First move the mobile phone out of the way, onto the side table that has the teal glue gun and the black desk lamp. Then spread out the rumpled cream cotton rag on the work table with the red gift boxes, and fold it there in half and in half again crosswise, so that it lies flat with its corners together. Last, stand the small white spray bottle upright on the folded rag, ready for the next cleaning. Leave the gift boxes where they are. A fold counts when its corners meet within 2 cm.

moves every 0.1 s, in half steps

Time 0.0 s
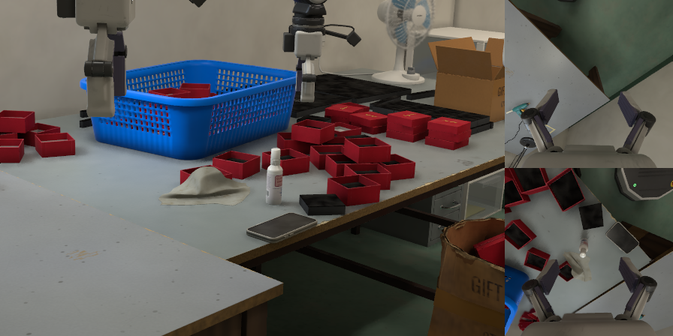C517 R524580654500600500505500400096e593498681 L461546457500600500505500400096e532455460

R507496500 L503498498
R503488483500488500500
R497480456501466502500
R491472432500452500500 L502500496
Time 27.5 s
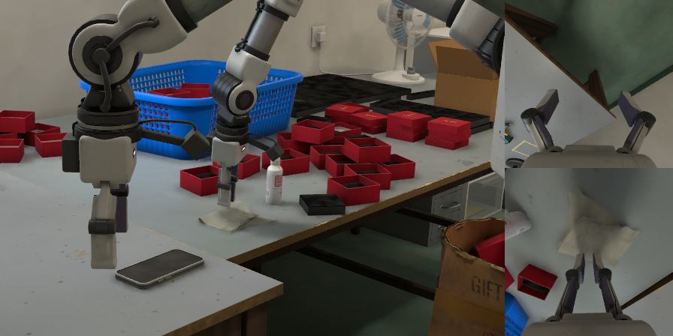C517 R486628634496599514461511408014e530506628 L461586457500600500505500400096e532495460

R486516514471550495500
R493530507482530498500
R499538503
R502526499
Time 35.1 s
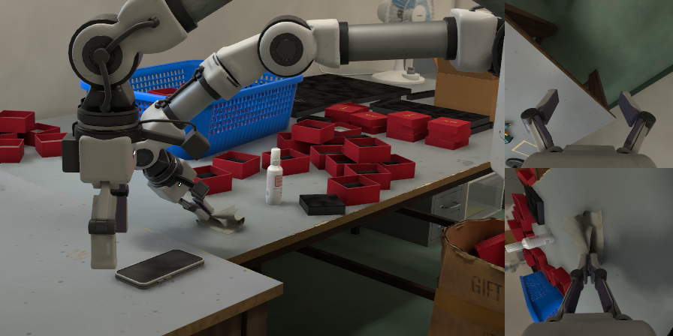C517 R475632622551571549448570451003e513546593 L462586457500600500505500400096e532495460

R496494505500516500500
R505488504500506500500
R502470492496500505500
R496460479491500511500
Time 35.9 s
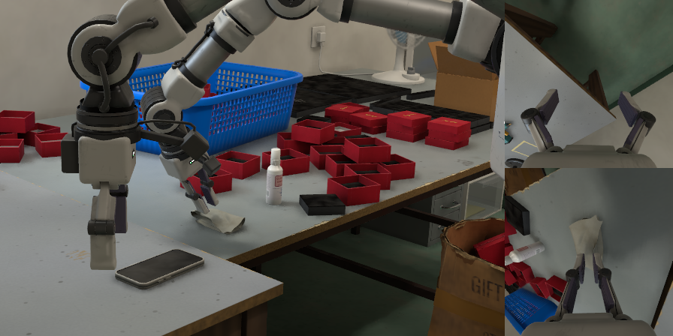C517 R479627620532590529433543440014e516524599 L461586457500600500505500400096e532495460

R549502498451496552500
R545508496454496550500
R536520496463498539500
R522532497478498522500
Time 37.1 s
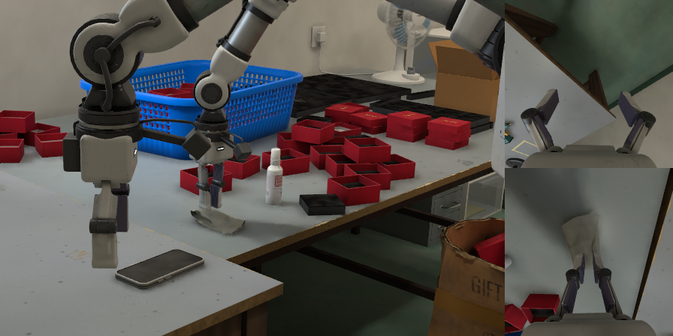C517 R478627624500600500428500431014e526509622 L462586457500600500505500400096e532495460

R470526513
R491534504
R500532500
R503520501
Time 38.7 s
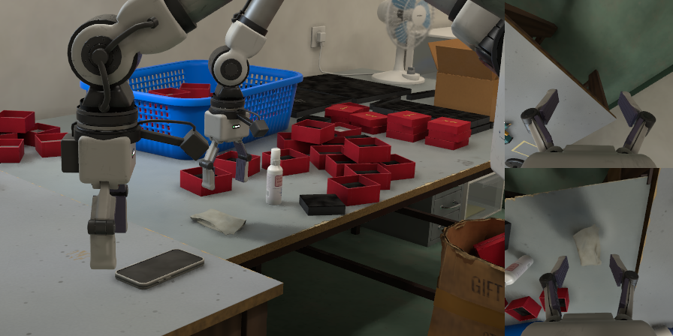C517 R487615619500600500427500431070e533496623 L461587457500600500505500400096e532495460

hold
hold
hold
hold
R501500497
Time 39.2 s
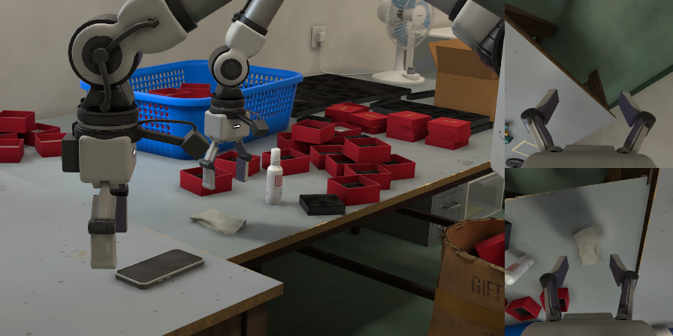C517 R487615619500600500427500431070e533496623 L461586457500600500505500400096e532495460

hold
hold
hold
R512532511500516500460
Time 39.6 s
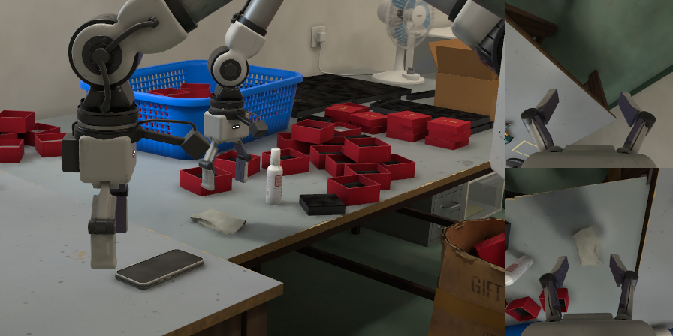C517 R487616619500600500427500432070e533496623 L462586457500600500505500400096e532495460

R522566522500530500460
R522574522500530500460
R514558514501520502460
R509542506501510502477
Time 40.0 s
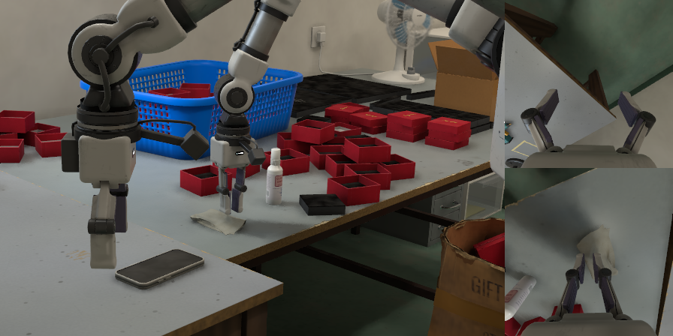C517 R490630623500600500415500447006e529505626 L461586457500600500505500400096e532495460

R506530501
R503514498
R502504496
R497498495
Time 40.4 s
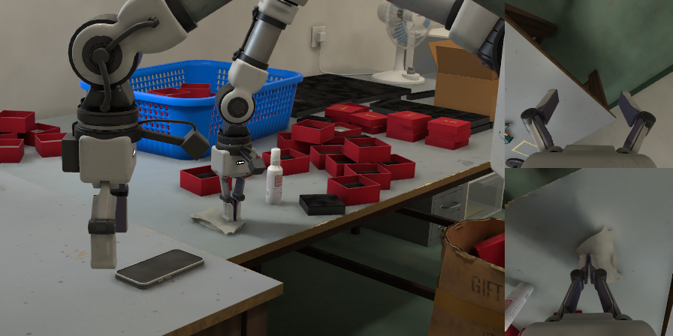C517 R490633623500600500415500447003e527509625 L461586457500600500505500400096e532495460

R493498493
R492496491
R492496491
R490498492
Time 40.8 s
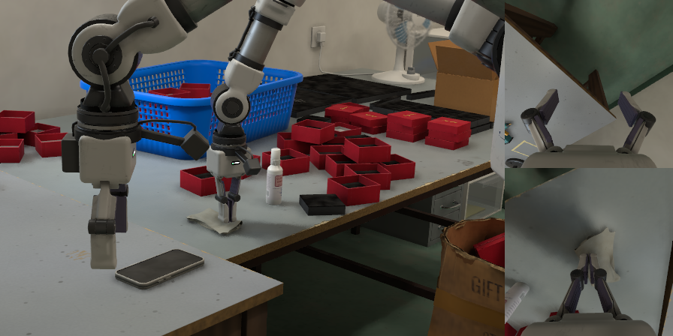C517 R488633622500600500415500447003e526509623 L461586457500600500505500400096e532495460

R490498492
hold
R501492497500498500522
R502458496500494500500
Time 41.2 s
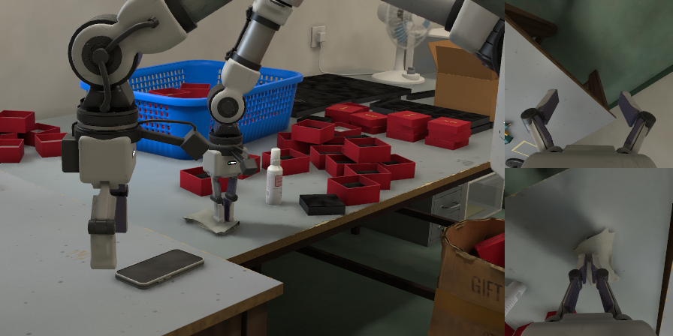C517 R486632621500600500416500446016e526509622 L461586457500600500505500400096e532495460

R504420495500486500540
R506400491500474500540
R507404488500468500533
R504438492500478500500
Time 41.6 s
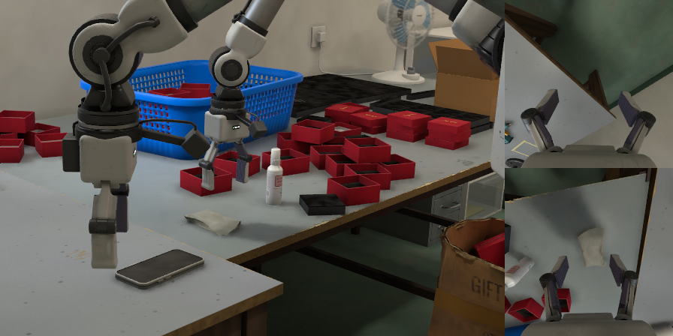C517 R487614619499600500426499432070e533496623 L462586457500600500505500400096e532495460

R502476496
hold
hold
hold
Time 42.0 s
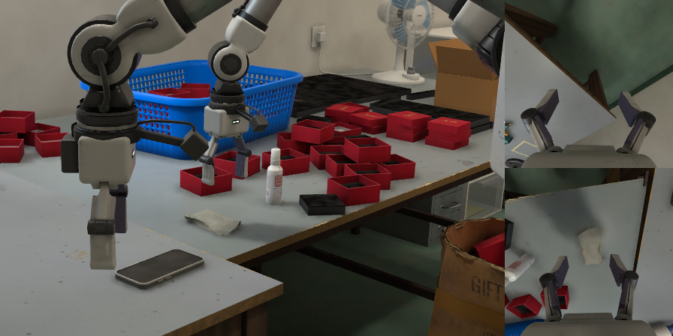C517 R486613619500600500427500431070e534494623 L461587457500600500505500400096e532495460

hold
R522480529500498500493
R537462559500498500486
R547454574
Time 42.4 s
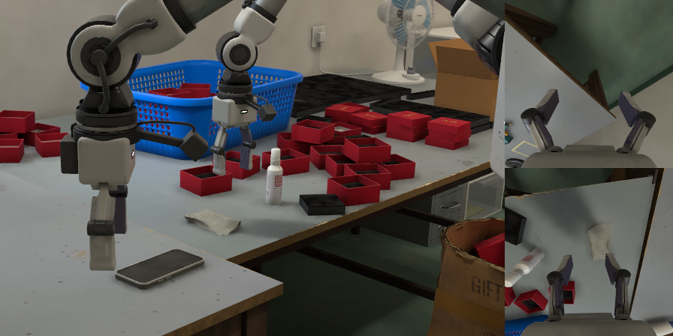C517 R491608627499600499428499431056e539492631 L461587457500600500505500400096e532495460

R549456573502500499494
R549462573
R549466573502500499505
R551474577
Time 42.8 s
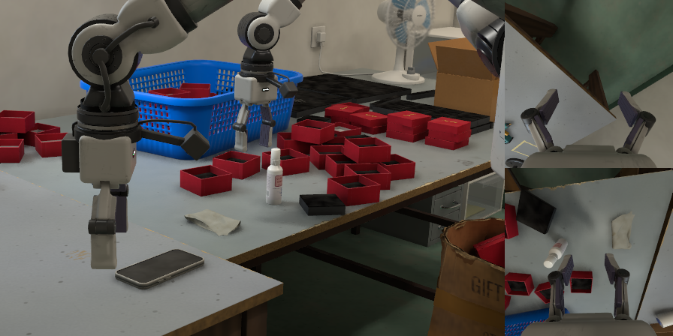C517 R501601642499600499428498431055e557493651 L461586457500600500505500400096e532495460

R552480578502500499506
R554488582
R550492575
R534496547
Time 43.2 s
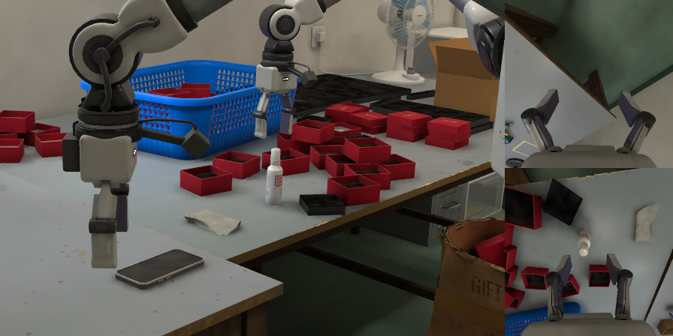C517 R510599658499600498428498431060e579507671 L462586457500600500505500400096e532495460

hold
hold
hold
hold
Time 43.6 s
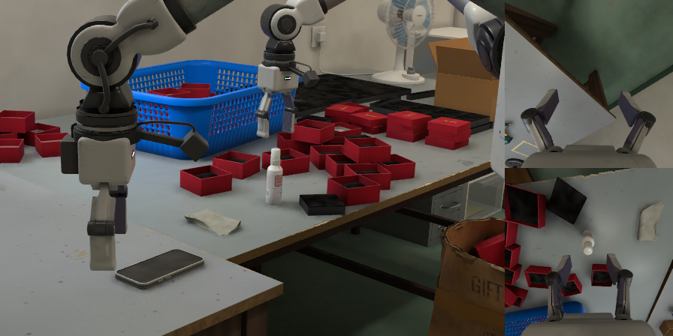C517 R511599658500600500428500430060e581509673 L461587456500600500505500400096e532496460

hold
hold
hold
R503536498502500499497
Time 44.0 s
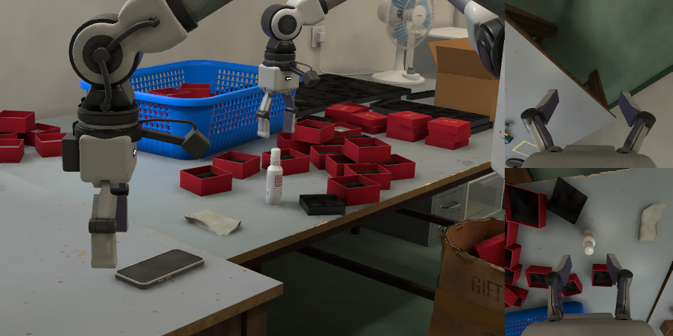C517 R511599659500600500428499431060e581509673 L462586457500600500505500400096e532495460

R504576499
R504594499
R504586499
R503566498
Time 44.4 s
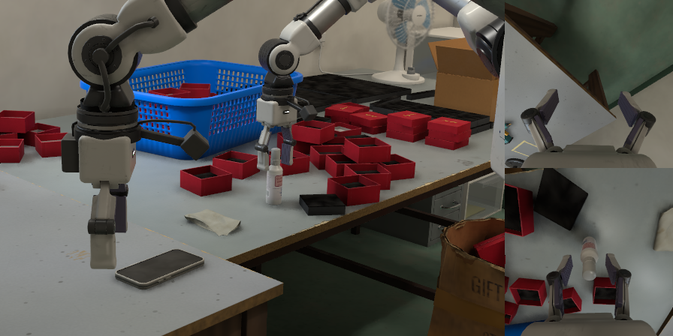C517 R511618659501600500428501431057e571511670 L461586457500600500505500400096e532495460

R503546498
R503522498
hold
hold
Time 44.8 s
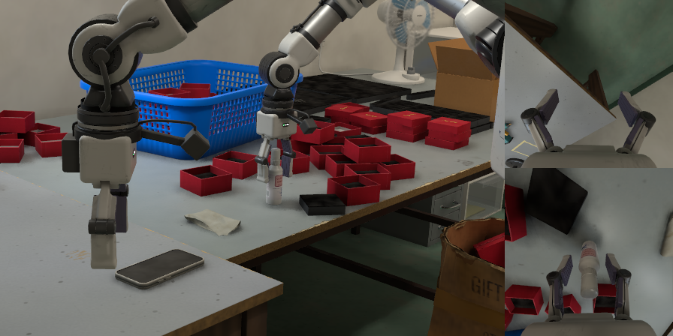C517 R511622659500600500428500430057e567513668 L462586457500600500505500400096e532495460

hold
hold
R502498499500500500463
hold
hold
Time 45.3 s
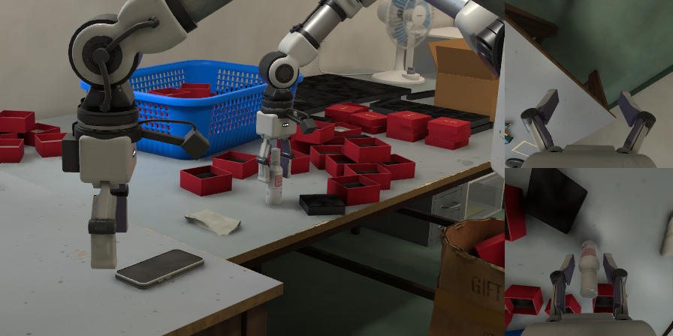C517 R511623659500600500428500431040e567513668 L461586457500600500505500400096e532495460

hold
hold
hold
R503478498
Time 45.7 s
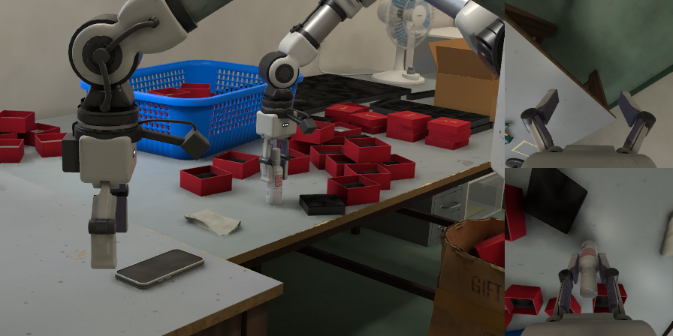C517 R511623659500600500428500430031e567513668 L462586457500600500505500400096e532495460

R503446498
R506438498
R506462498
R504488499500500500500
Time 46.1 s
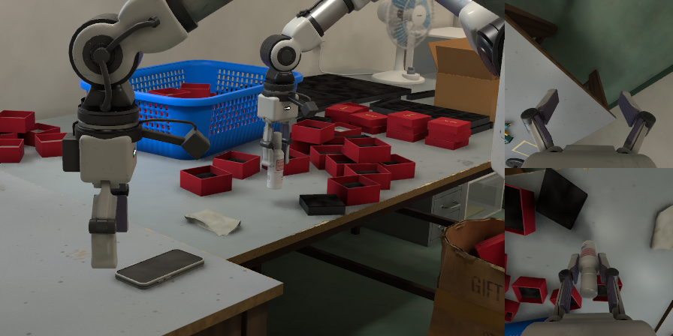C517 R511614659500600500428500430031e573512671 L462586457500600500505500400096e532495460

hold
hold
R477492465
R449486431
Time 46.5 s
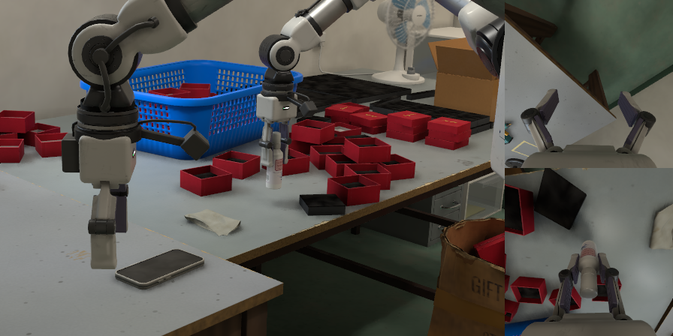C517 R509614657500600500428500431031e570509668 L462586457500600500505500400096e532496460

R430488409
R429496408
R431500411
R434500414
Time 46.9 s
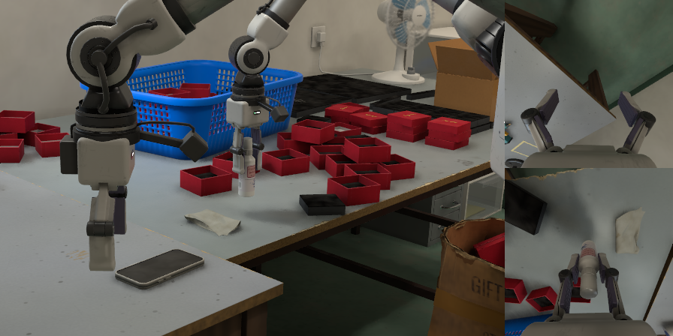C517 R494613639501600501428502431031e545498644 L461587457500600500505500400096e532495460

R435502416
R439508418
R457524442
R479536468
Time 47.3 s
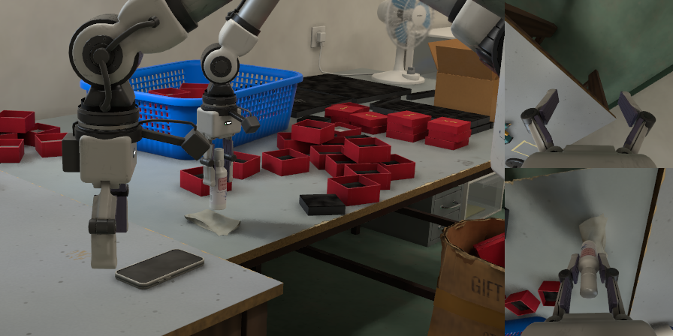C517 R482616624501600501428501430031e531499624 L461587457500600500505500400096e532495460

R495536489
R502528499
R503514501
R502504499500500500510
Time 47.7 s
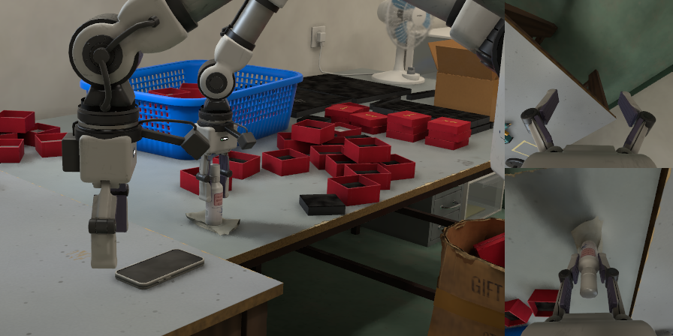C517 R481622622500600500428500430031e528503622 L462586457500600500505500400096e532495460

R502500499500500500505
hold
hold
R504496499500500500510
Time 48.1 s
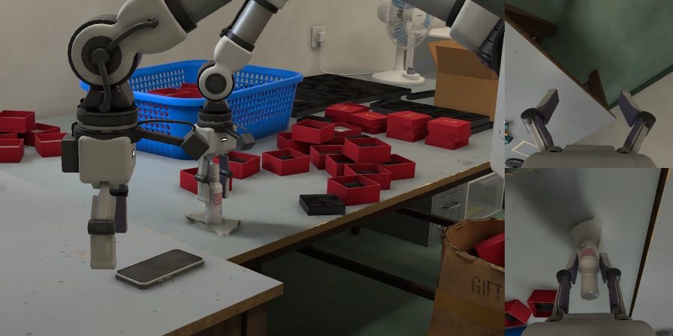C517 R481622622500600500428500430036e528504622 L461586457500600500505500400096e532495460

hold
hold
hold
hold
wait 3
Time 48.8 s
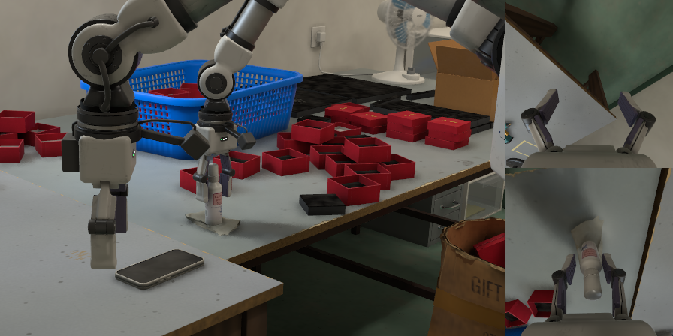C517 R481622622500600500428500430046e528504622 L461586457500600500505500400096e532495460

R502478499501500502516
R502456499501500502526
R503428498
R507412496500500500525
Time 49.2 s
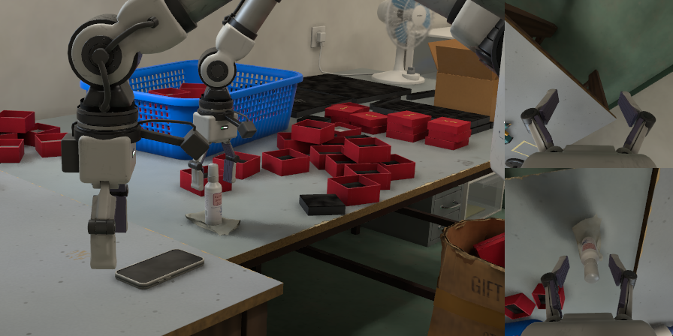C517 R481614622499600500428499430072e532498623 L461586457500600500505500400096e532495460

R514406488
R525414476501500497508
R542432458
R558450442499500498506
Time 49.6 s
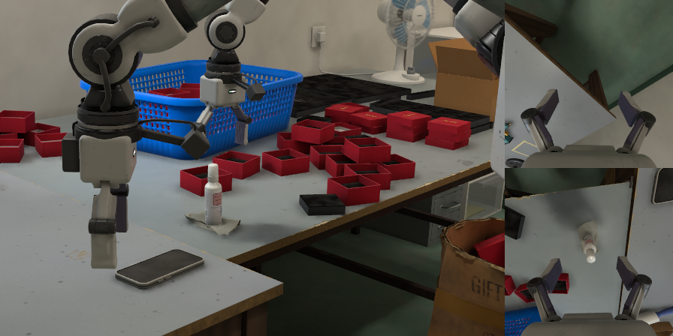C517 R486597618500600500428500430090e540485622 L462586457500600500505500400096e532495460

R565462435
R563466439
R541478461
R518492483
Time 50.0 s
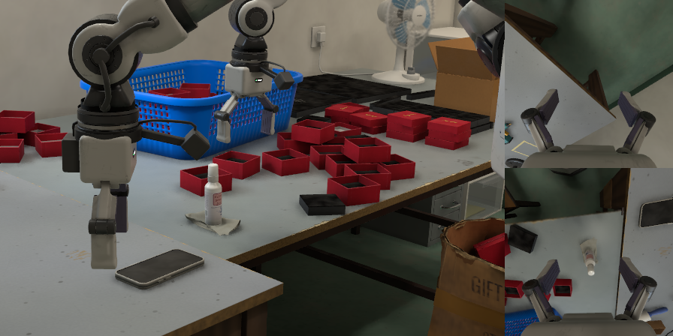C517 R497591606499600500428500430096e547475615 L462586457500600500505500400096e532495460

hold
hold
R503498501
hold
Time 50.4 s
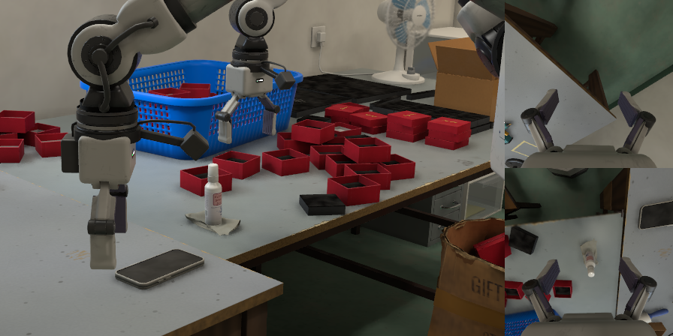C517 R497591606500600500428500430096e547475615 L461587457500600500505500400096e532495460

hold
hold
hold
hold
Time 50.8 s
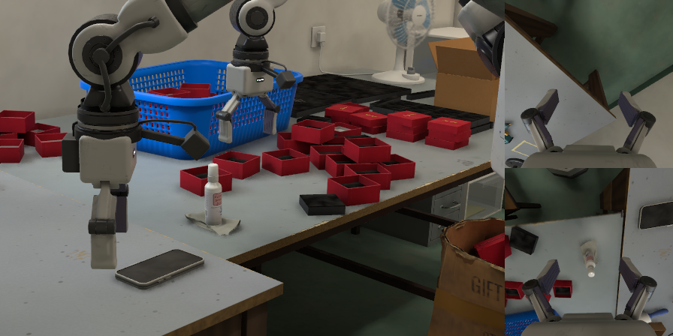C517 R497591606500600499428500430096e547475615 L461586457500600500505500400096e532495460

hold
hold
hold
hold
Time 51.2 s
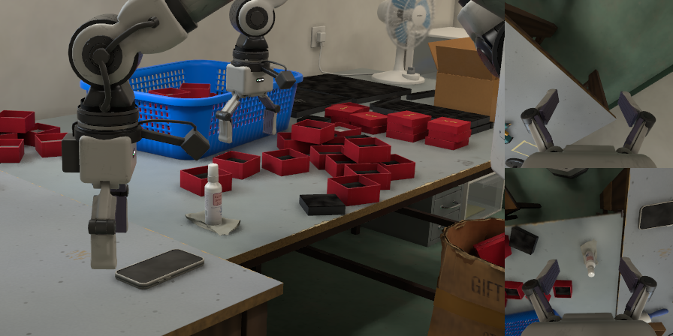C517 R497591606500600499428500430096e547475615 L462586457500600500505500400096e532495460

hold
hold
hold
hold
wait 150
done
